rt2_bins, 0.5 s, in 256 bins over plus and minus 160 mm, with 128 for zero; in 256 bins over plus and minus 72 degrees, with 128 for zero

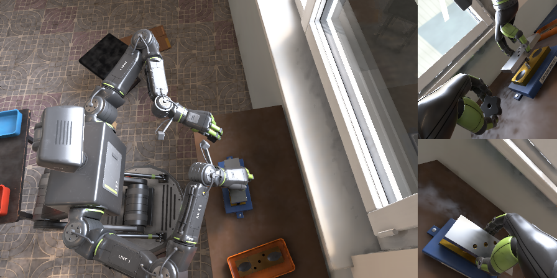R 531 -39 98, -1 2 -100, 99 13 0, 48, tips 15 16 124, 23 79 125, 7 79 125, -10 42 56, -22 42 51. L 455 141 96, 48 -8 -87, -81 34 -48, 36, tips 15 -21 124, 24 -75 125, 6 -69 126, -10 -43 56, -22 -42 51. Base. Camera 504 -333 1158, -6 40 -92, 100 -2 -7

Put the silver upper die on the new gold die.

0 126 129 120 129 130 127 168 128 128 128 128 128 128 128 128 128 128 128 128 128 128 128 128 128 128 128 128 128 201 128 128 128 128 128 128 128 128 128 128 128 128 128 128 128 128 128 128
